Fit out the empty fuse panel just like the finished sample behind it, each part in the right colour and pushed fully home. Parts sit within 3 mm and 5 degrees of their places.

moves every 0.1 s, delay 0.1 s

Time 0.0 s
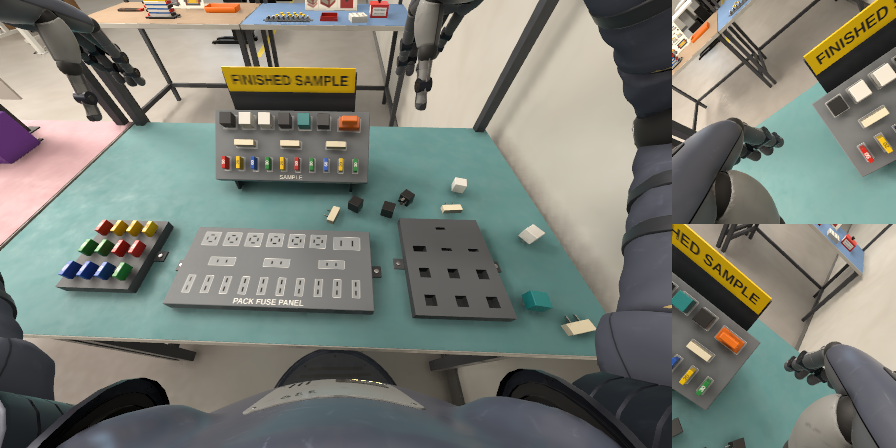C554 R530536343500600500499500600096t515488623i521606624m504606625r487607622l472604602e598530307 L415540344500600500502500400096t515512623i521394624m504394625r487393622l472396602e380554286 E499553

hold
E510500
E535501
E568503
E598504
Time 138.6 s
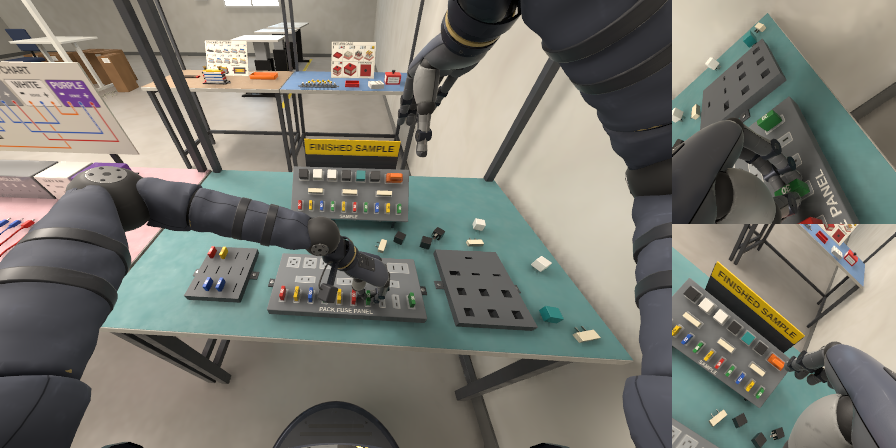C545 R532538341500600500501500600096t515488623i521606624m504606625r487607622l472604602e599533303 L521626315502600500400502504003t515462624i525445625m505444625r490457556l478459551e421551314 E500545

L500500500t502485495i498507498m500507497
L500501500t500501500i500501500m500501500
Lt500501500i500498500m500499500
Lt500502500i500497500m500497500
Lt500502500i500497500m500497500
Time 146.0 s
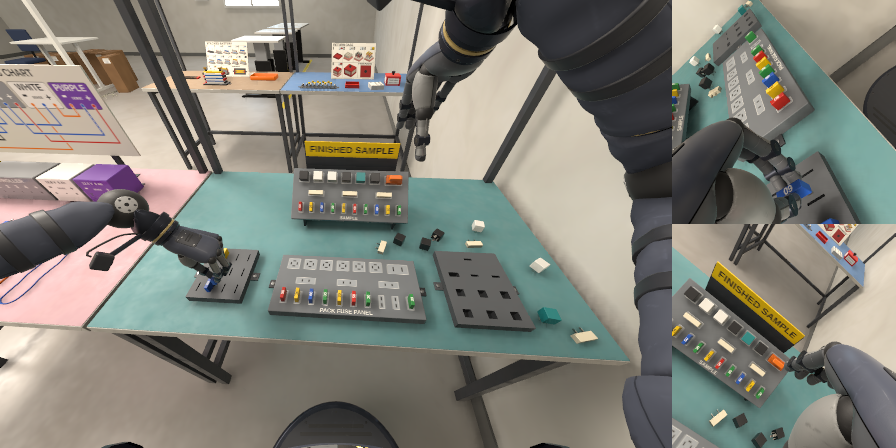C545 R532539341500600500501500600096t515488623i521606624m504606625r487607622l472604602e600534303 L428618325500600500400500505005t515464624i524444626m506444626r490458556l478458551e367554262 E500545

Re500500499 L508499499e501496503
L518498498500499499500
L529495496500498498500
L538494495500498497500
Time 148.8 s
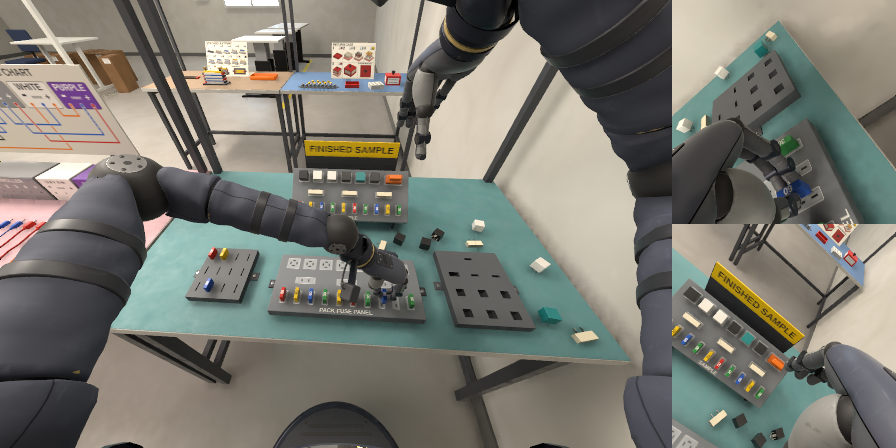C545 R533539341500600500501500600096t515488623i521606624m504606625r487607622l472604602e600533303 L530623315504600501400504502005t515464624i524444626m506444626r490458556l478458551e430548316 E500545

hold
hold
L500500500499501500500
L499500500
hold
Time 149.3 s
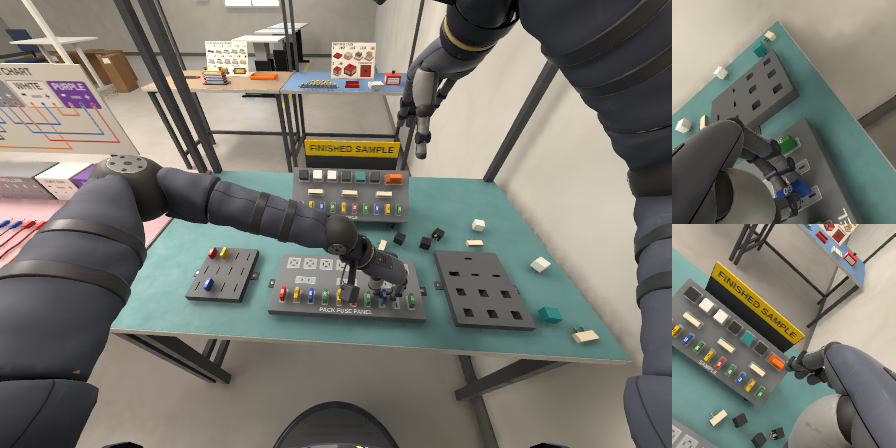C545 R532539341500600500501500600096t515488623i521606624m504606625r487607622l472604602e600533303 L530623315504600500400504503005t515464624i524444626m506444626r490458556l478458551e429548316 E500545

hold
hold
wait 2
L500501500
L500502500
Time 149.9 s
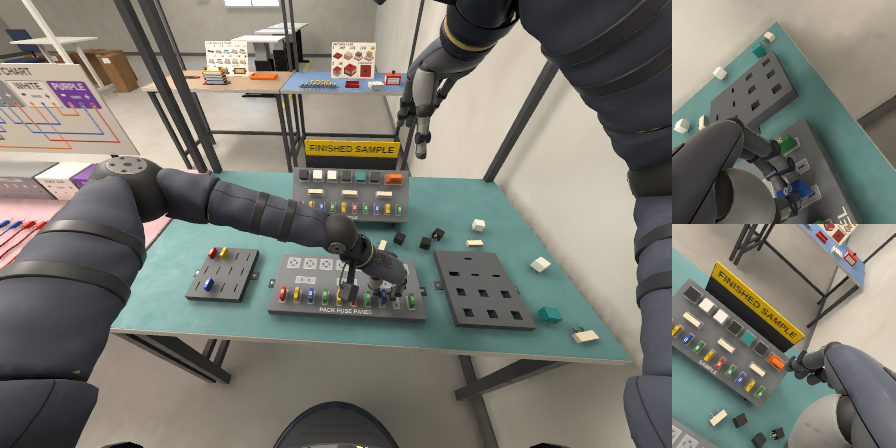C545 R532539341500600500501500600096t515488623i521606624m504606625r487607622l472604602e600533303 L530623315504600500400504503005t515464624i524444626m506444626r490458556l478458551e429548316 E500545

L500502500
L500502500
L499502499
L499502499
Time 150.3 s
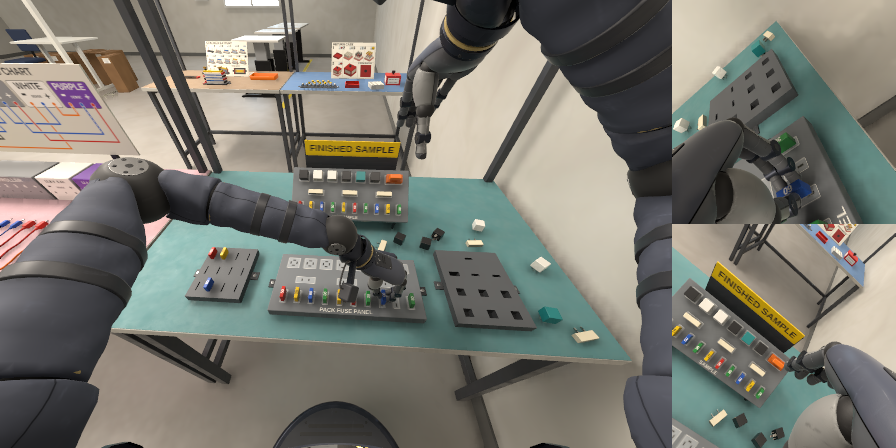C545 R532539341500600500501500600096t515488623i521606624m504606625r487607622l472604602e600533303 L530623315504600500400504503005t515463624i524444626m506444626r490458556l478458551e430549316 E500545

L500502500499500500500
hold
hold
L499502500t502487495i498508497m499507496r500499500
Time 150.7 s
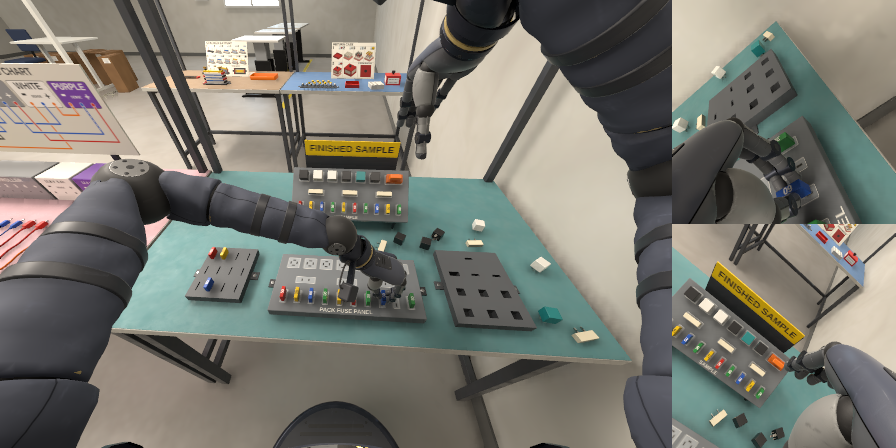C545 R532539341500600500501500600096t515488623i521606624m504606625r487607622l472604602e600533303 L530624315504600499400504503005t515463624i524444626m506444626r490458556l478458551e429549316 E500545

L499504500t504477491i497512495m499512494r500500501l500500501
L500505500t504471487i496515493m499514492
L500505500l501500500
L500505500r500499499l501500499
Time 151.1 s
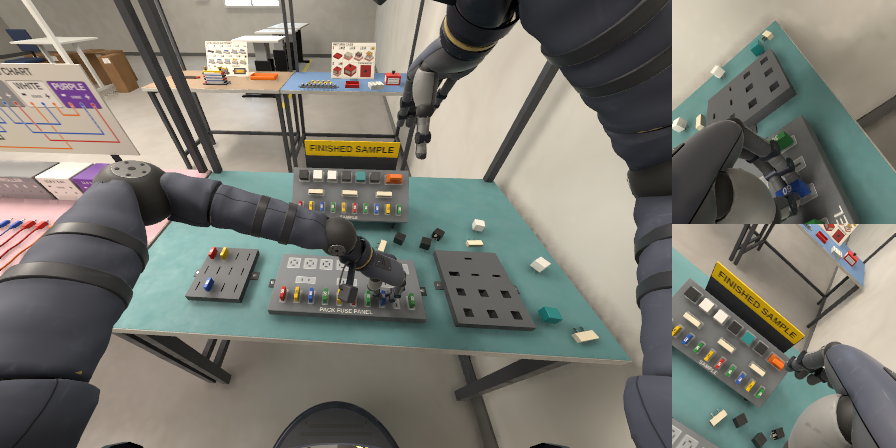C545 R532539341500600500501500600096t515488623i521606624m504606625r487607622l472604602e600533303 L530625315504600499400504503003t514463624i523445625m506444625r490458557l478458552e430550316 E500545

L500506500t505471487m499514493
L500507500
L499508500
L500508500
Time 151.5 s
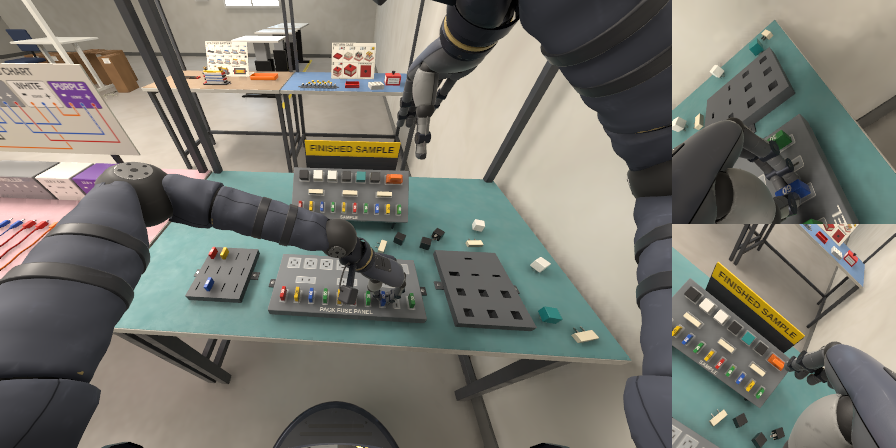C545 R532539341500600500501500600096t515488623i521606624m504606625r487607622l472604602e600533303 L530626315504600500400504503003t514463624i522445625m508445625r490457556l478458551e430551316 E500545

L500508500
L499509500
L499510500
L500511500
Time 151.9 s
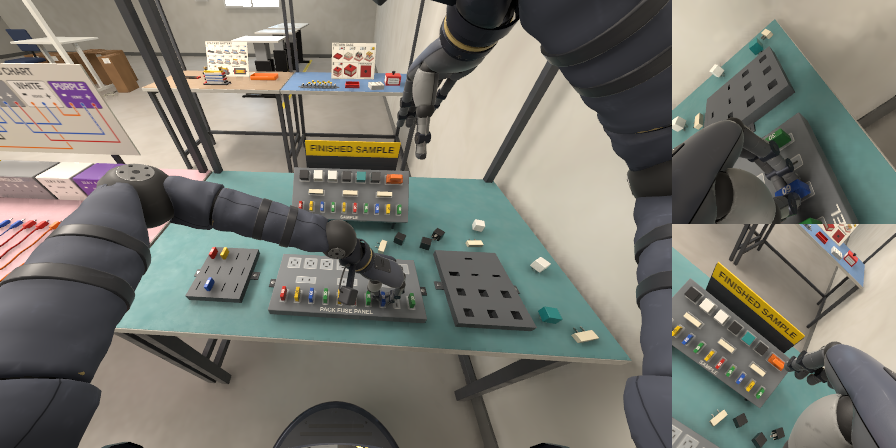C545 R533538341500600500501500600096t515488623i521606624m504606625r487607622l472604602e600533303 L530627315505600500400505503003t514463624i522445625m508445625r490457556l478458551e430552317 E500545

L500513500
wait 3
L499510500
L499507500
L500504500
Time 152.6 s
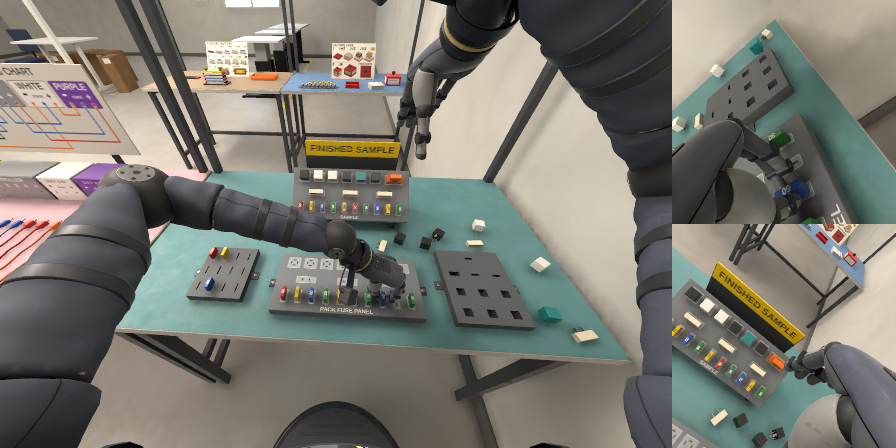C545 R533539341500600500501500600096t515488623i521606624m504606625r487607622l472604602e600533303 L530626315505600500400505503003t514463624i522445625m508445624r490457556l478458551e430552317 E500545

L500501500
L500498500
L500496500e501494500
L500496500
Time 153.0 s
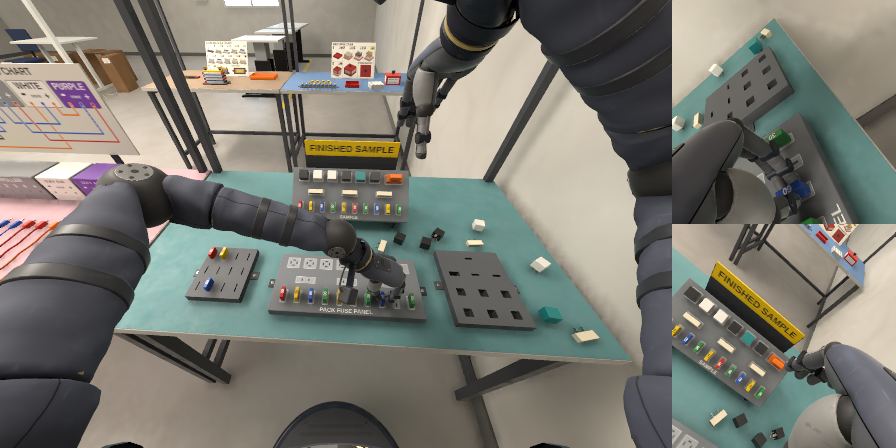C545 R532538341500600500501500600096t515488623i521606624m504606625r487607622l472604602e600532303 L530626315504600499400504503003t515463624i522445625m508445625r490457556l478458551e430550316 E500545

hold
hold
L500498500t502485494i499508497m498507496
L500500500t500501500i500501500m500501500
Lt500501500i500498500m500499500
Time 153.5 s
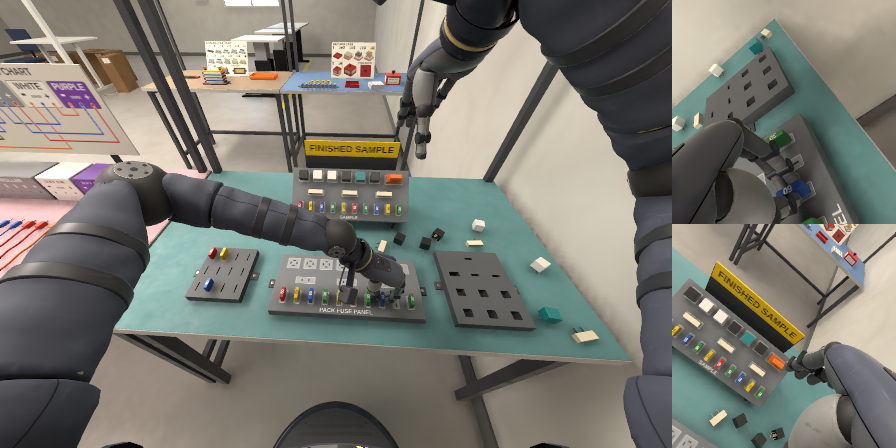C545 R532539341500600500501500600096t515488623i521606624m504606625r487607622l472604602e600533303 L530626315504600499400504503004t515463624i522445625m507444625r490457556l478458551e430550316 E500545

Lt500502500i500497500m501497500
Lt500502500i500496500m500496500
hold
L500499499i500499500m500498500
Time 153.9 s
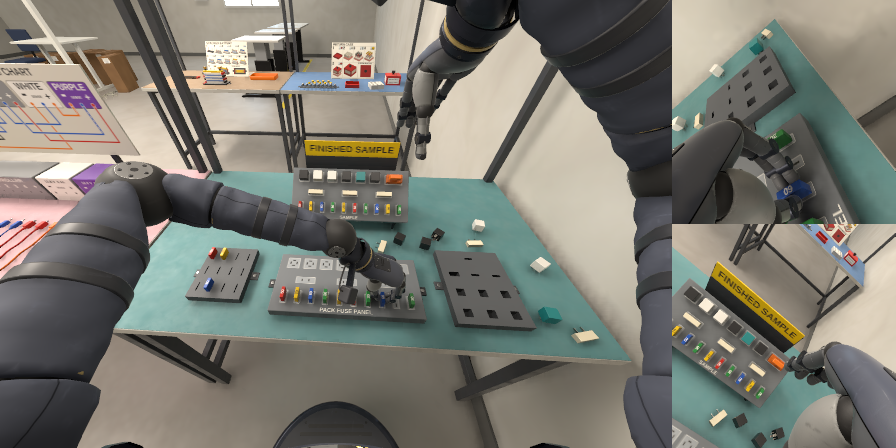C545 R532539341500600500501500600096t515488623i521606624m504606625r487607622l472604602e600533303 L530626315504600499400504503011t514466624i523441625m508441625r490457556l478458551e430550316 E500545

L500492499i500499500m500499500r500501502l500501501
L498484500i501499500m499499500r500502506l501502505
L485484505501501501500r500501504l500502504
L471487509501502502500r500503504
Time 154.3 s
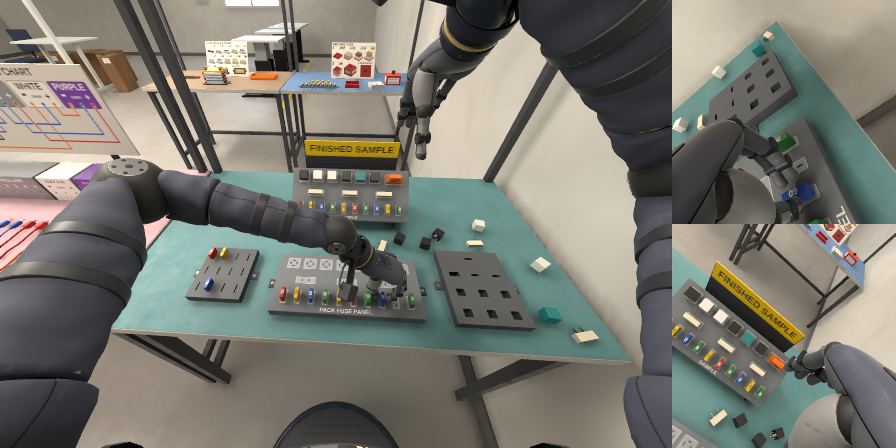C545 R532539341500600500501500600096t515488623i521606624m504606625r487607622l472604602e600533303 L529621315504600500400504503013t515467624i523440625m507439625r490459560l479460554e426548315 E500545

L462491513500502503500r500501505l501502503
L459494513500502503500e466497488
L458497513e465500486
L458499513r500500502l500500501e464504484
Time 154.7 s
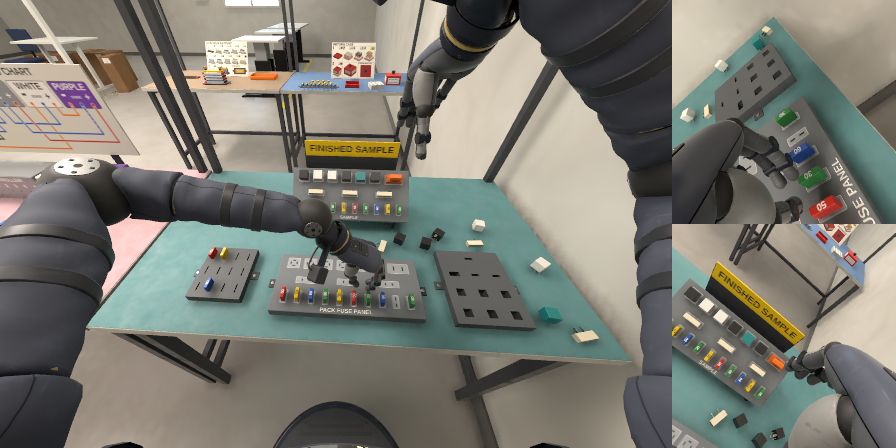C545 R533538341500600500501500600096t515488623i521606624m504606625r487607622l472604602e600533303 L515618320501600501400501506013t515467624i524439625m507439626r490460564l479462557e416546312 E500545

L457500513r500500501e464506482
L457501513l500499501e467507481
L458501514e471507481
L458501514l500499501e473505480
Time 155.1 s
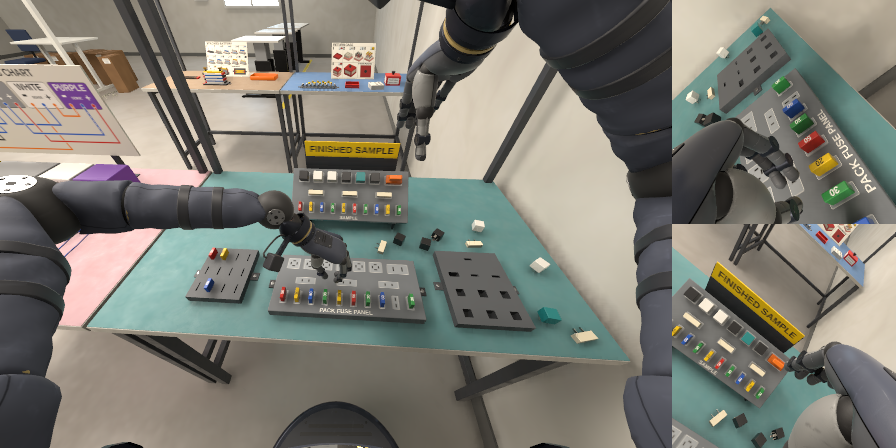C545 R533539341500600500501500600096t515488623i521606624m504606625r487607622l472604602e600533303 L494618326500600501400500506013t515467624i524439625m507439626r490460566l479462558e397550302 E500545

L458500514
L458499514
L457499514
L457500514
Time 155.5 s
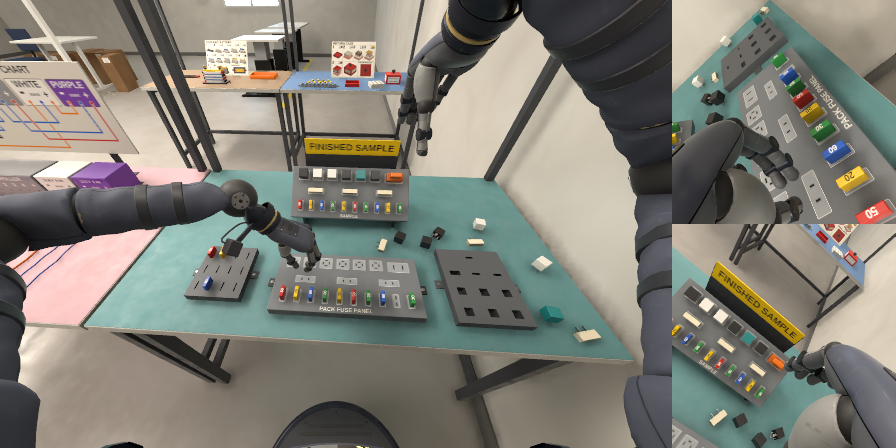C545 R532537341500600500501500600096t515488623i521606624m504606625r487607622l472604602e600532303 L475616332500600501400500506013t515467624i524439625m507439626r490460566l479461559e386551293 E500545

L457500514e484501483
L458500514e487499485
L458501514
L458501514
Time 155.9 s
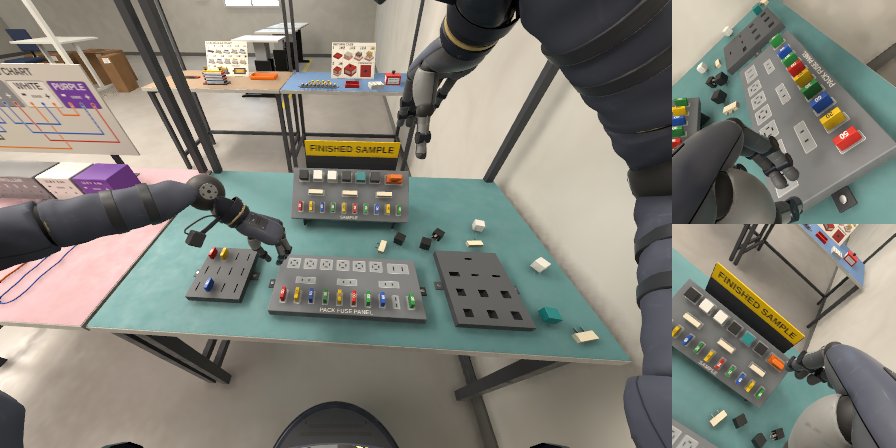C545 R532539341500600500501500600096t515488623i521606624m504606625r487607622l472604602e600533303 L457618338500600501400500506013t515467624i524439625m507439626r490460566l479461559e380554285 E500545

L458500515
L458501514
L458503513e496500495
L460506512
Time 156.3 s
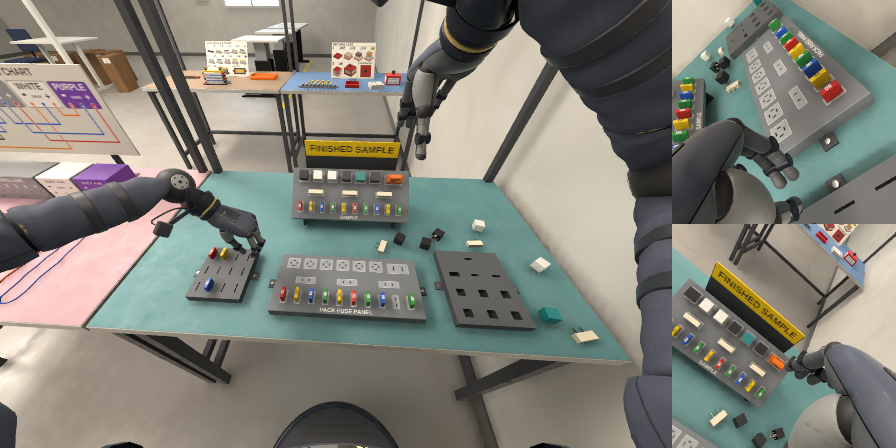C545 R533539341500600500501500600096t515488623i521606624m504606625r487607622l472604602e600533303 L438618345501600500400501506013t515467624i524439625m507439626r490460566l479461559e377555281 E500545

L464506512
L469507510
L477505508
L485504505
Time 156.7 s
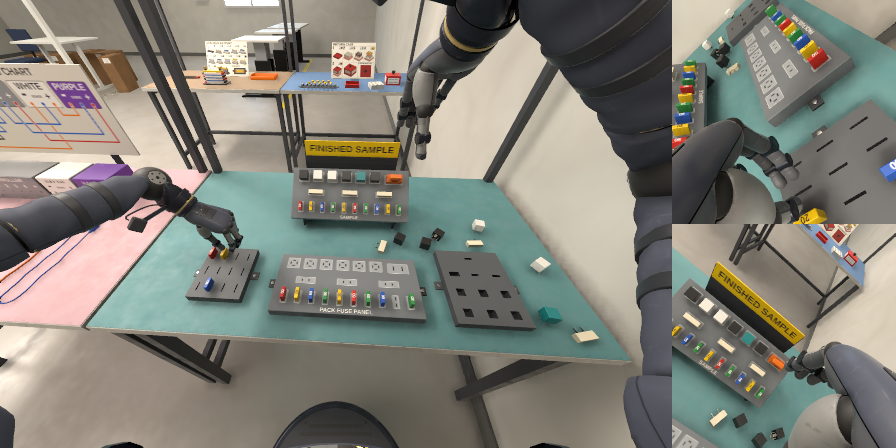C545 R532539341500600500501500600096t515488623i521606624m504606625r487607622l472604602e600533303 L423621349501600500400500506013t515467624i524439625m507439626r490460566l479461559e377557281 E500545

hold
L499500500
L500499500
hold
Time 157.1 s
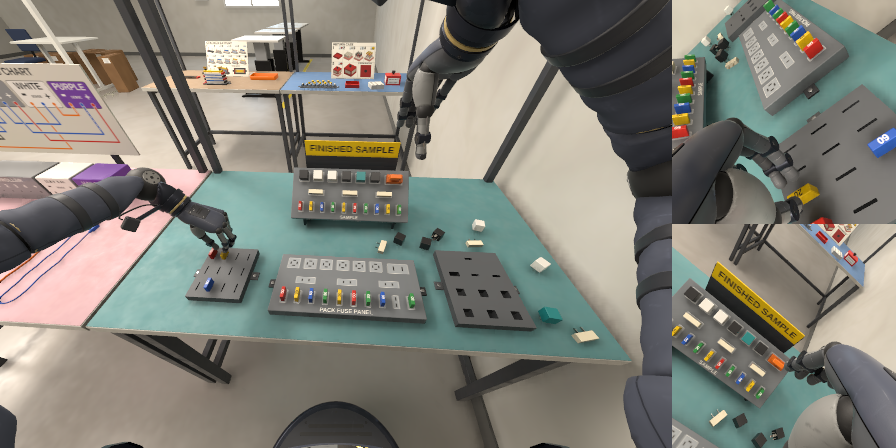C545 R532539341500600500501500600096t515488623i521606624m504606625r487607622l472604602e600533303 L421622350500600500400500506013t515467624i524439625m507439626r490460566l479461559e377557281 E500545

hold
hold
L501502500
L501504500
L500507500
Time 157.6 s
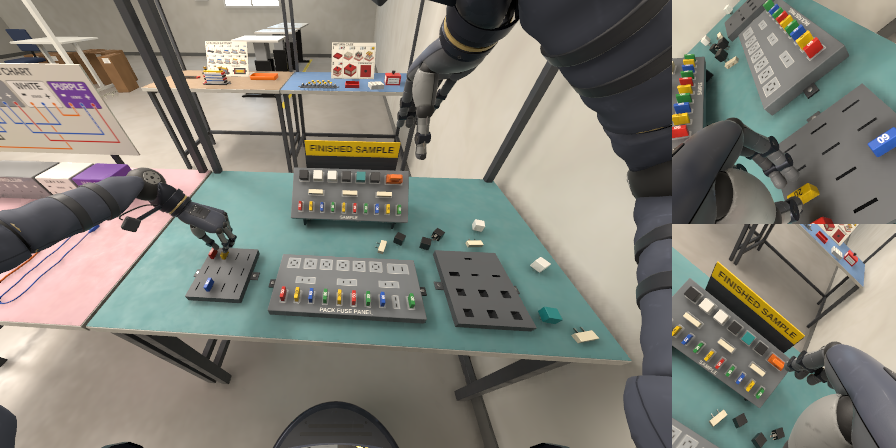C545 R532539341500600500501500600096t515488623i521606624m504606625r487607622l472604602e600533303 L421623350500600500400500506013t515467624i524439625m507439626r490460566l479461559e377557281 E500545

L500509500
L501509500
L500507499
L500505499
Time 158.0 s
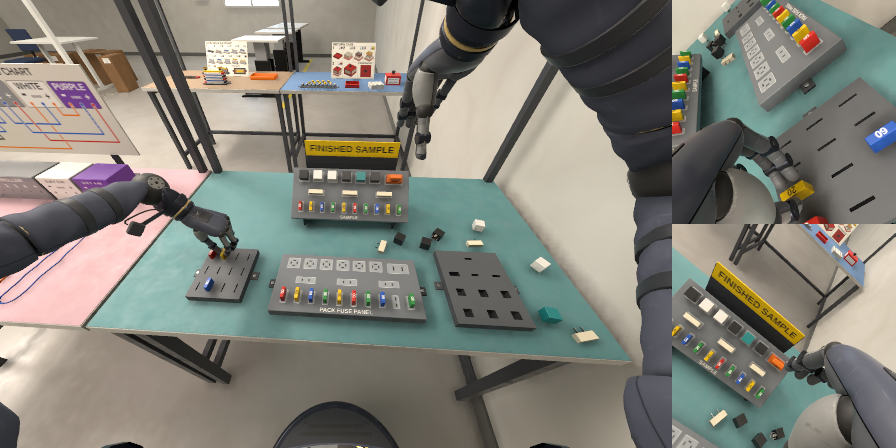C545 R532539341500600500501500600096t515488623i521606624m504606625r487607622l472604602e600533303 L421626350500600500400500506013t515467624i524439625m507439626r490460566l479461559e378559282 E500545

L500504500
hold
hold
hold
Lt500495500i500505500m500506500
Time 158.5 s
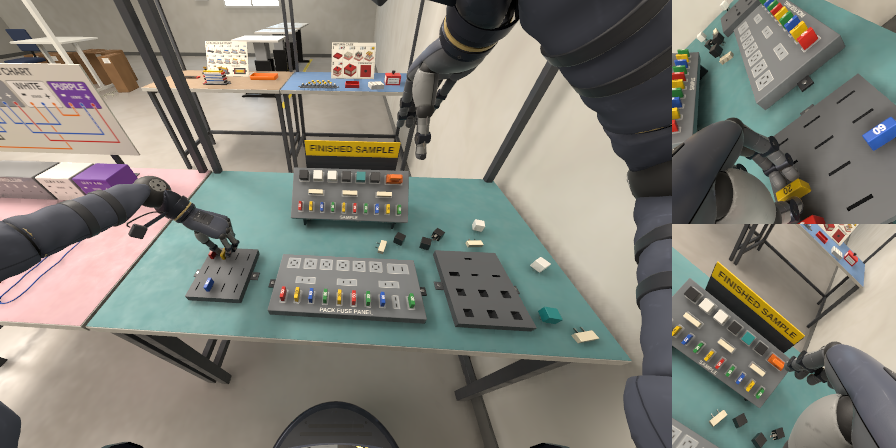C545 R532539341500600500501500600096t515488623i521606624m504606625r487607622l472604602e600533303 L421627350500600500400500506013t515467624i524439625m507439626r490460566l479461559e378559282 E500545

hold
Lt500495500i500505500m500506500
Lt500499500i500502500m499502500
Lt501494498i500502499m499503498
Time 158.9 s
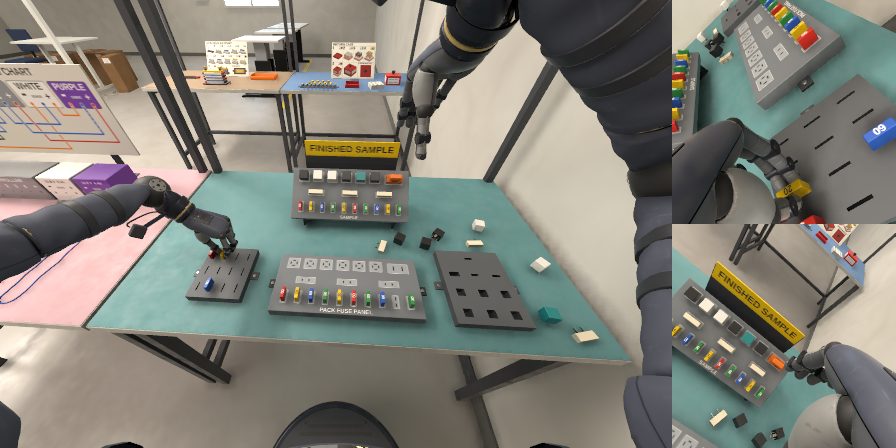C545 R532539341500600500501500600096t515488623i521606624m504606625r487607622l472604602e600533303 L421627350500600500400500506007t514465625i524443626m507444626r490460566l479461559e378559282 E500545

Lt501490496i499504498m499505497r500500497l500500498
Lt502487496i499505498m500506497
Lr500500497l501500497
Li499506498r500500497
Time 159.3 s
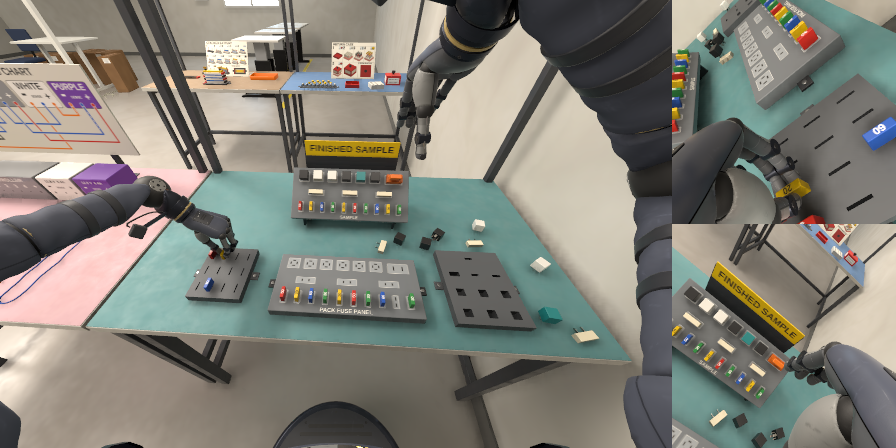C545 R532539341500600500501500600096t515488623i521606624m504606625r487607622l472604602e600533303 L421627350500600500400500506005t515463624i524443625m507444626r490460563l479461557e378559282 E500545

Lt501489496r500500497l501499497
Lr500500497
hold
Lr500499497l500500498
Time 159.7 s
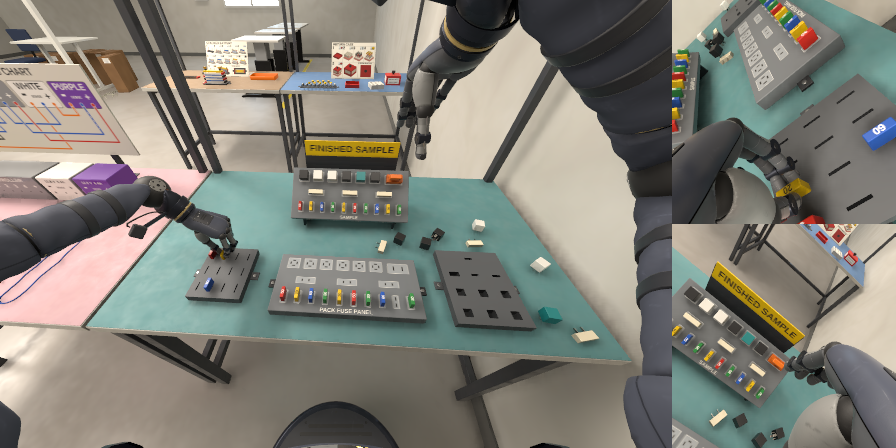C545 R532539341500600500501500600096t515488623i521606624m504606625r487607622l472604602e600533303 L421627350500600500400500506005t515463624i524444625m507444626r490460560l479460554e378559282 E500545

L500498500
L500496500
L500493500r500499498l500499499e500493501
L500489499e499492500
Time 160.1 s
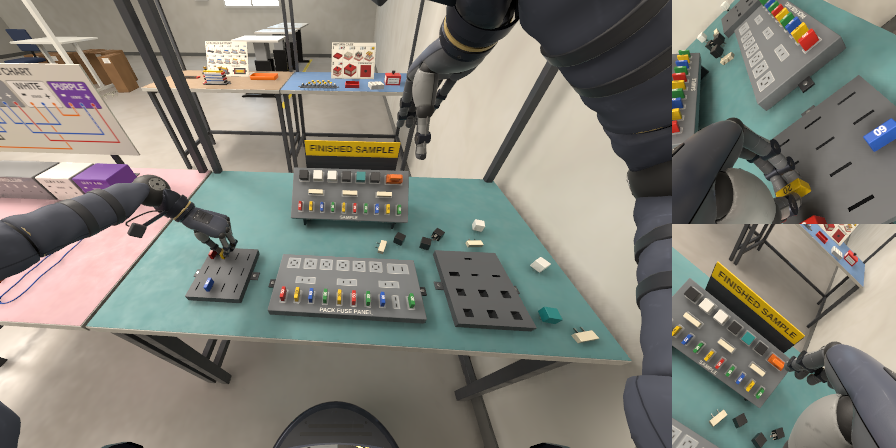C545 R532539341500600500501500600096t515488623i521606624m504606625r487607622l472604602e600533303 L421626350500600500400500506005t515463624i524444625m507444626r490459558l479460552e378558282 E500545

L500487500
L499487499r499499499l500499499
L500487500
L500489500
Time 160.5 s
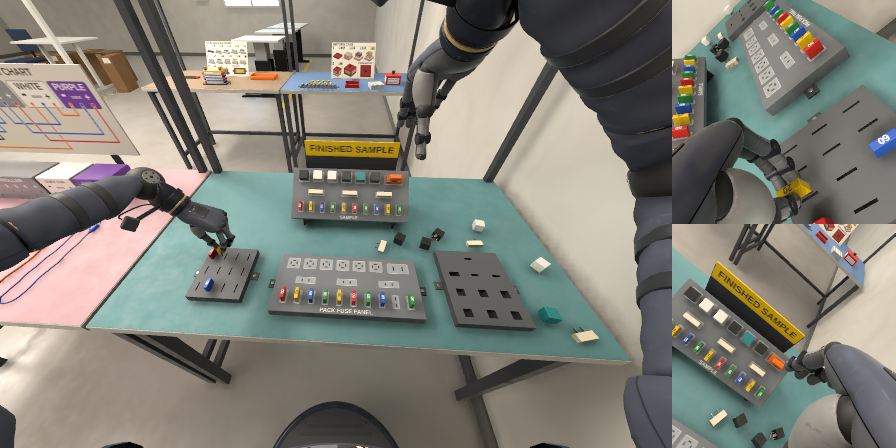C545 R533539341500600500501500600096t515488623i521606624m504606625r487607622l472604602e600533303 L421620350500600500400500506005t515463624i524444625m507444626r490458556l478458551e377556281 E500545

L500491500
L500494500
L500496500
hold
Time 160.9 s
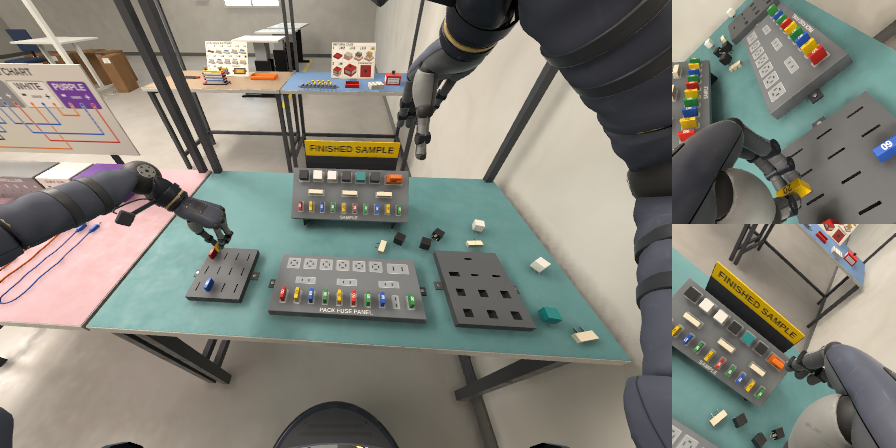C545 R532539341500600500501500600096t515488623i521606624m504606625r487607622l472604602e600533303 L421617350500600500400500506005t515463624i524444625m507444626r490458556l478458551e377555281 E500545

hold
hold
L509499497
L518498494500499499500
L529497491501499498500
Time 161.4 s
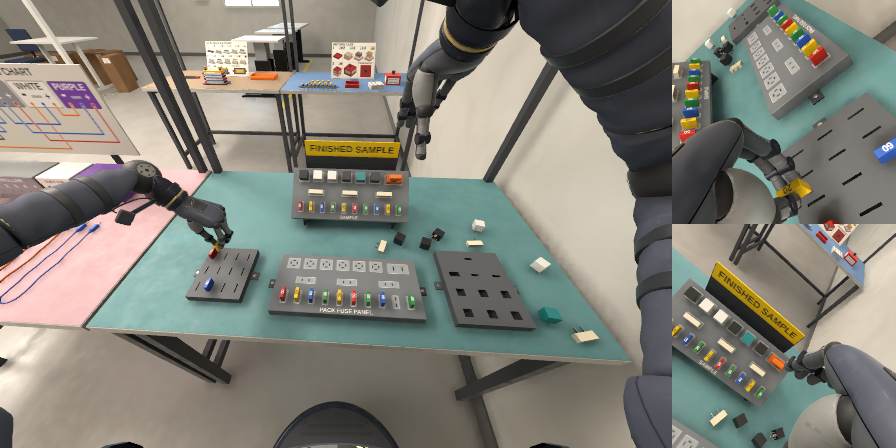C545 R532539341500600500501500600096t515488623i521606624m504606625r487607622l472604602e600533303 L423617349500600500400500506005t515463624i524444625m507444626r490458556l478458551e377555280 E500545

L537496488501498497500e498497498
L541496487
L541496487501499498500
L542498487
